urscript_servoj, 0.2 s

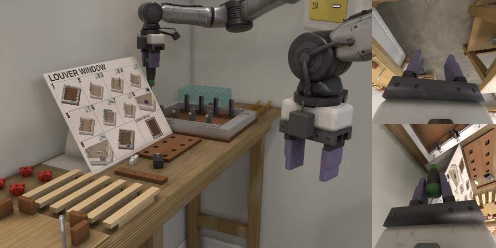R joints 37 63 -35 90 69 -94 -19, 498 -498 237, 2 2 -100, -57 82 1, 29. L joints 32 91 -67 137 64 -66 86, 266 401 200, 0 1 -100, -57 82 0, 52. Torso joints 589. Base. Camera 527 1003 453, -10 -95 -28, -99 10 0
servoj([0.6488, 1.0956, -0.6146, 1.5698, 1.2084, -1.6358, -0.3338]) # right
rq_move(177) # right
servoj([0.5571, 1.5966, -1.1631, 2.3875, 1.1113, -1.1565, 1.5091]) # left
rq_move(115) # left
set_torso([0.589])
set_base([0.000, 0.000, 0.0000])

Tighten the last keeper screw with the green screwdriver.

servoj([0.6631, 1.1054, -0.6438, 1.5742, 1.2160, -1.6198, -0.6414]) # right
rq_move(202) # right
set_base([0.000, 0.000, -0.0001])
